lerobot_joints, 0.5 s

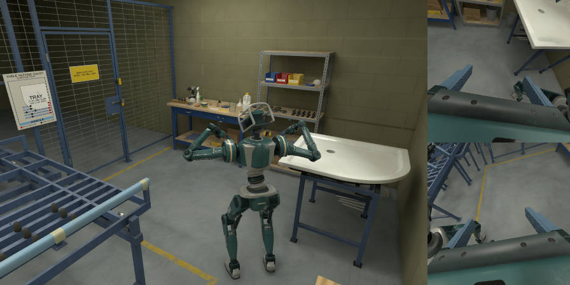R joints -18 68 59 116 -57 90 -27, 338 -361 317, 45 69 -57, 81 -58 -6, 110. L joints 57 63 -21 135 -79 77 7, 365 149 313, 38 -67 -64, -87 -49 0, 110. Torso joints 390. Base. Camera -1735 729 1141, 91 -20 -37, -22 -98 0
{"right_j1.pos": -17.5, "right_j2.pos": 68.0, "right_j3.pos": 59.2, "right_j4.pos": 116.4, "right_j5.pos": -57.0, "right_j6.pos": 90.0, "right_j7.pos": -27.2, "right_grip.pos": 100, "left_j1.pos": 56.6, "left_j2.pos": 62.6, "left_j3.pos": -21.1, "left_j4.pos": 134.7, "left_j5.pos": -78.6, "left_j6.pos": 77.4, "left_j7.pos": 6.6, "left_grip.pos": 100, "t1.pos": 389.7, "forward.pos": 0.0, "left.pos": 0.0, "turn_left.pos": 0.0}

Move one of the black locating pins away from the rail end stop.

{"right_j1.pos": -17.5, "right_j2.pos": 67.9, "right_j3.pos": 59.3, "right_j4.pos": 116.3, "right_j5.pos": -57.1, "right_j6.pos": 90.1, "right_j7.pos": -27.2, "right_grip.pos": 100, "left_j1.pos": 56.8, "left_j2.pos": 62.5, "left_j3.pos": -21.2, "left_j4.pos": 134.7, "left_j5.pos": -78.7, "left_j6.pos": 77.4, "left_j7.pos": 6.8, "left_grip.pos": 100, "t1.pos": 389.7, "forward.pos": -2.3, "left.pos": 68.3, "turn_left.pos": 9.8}
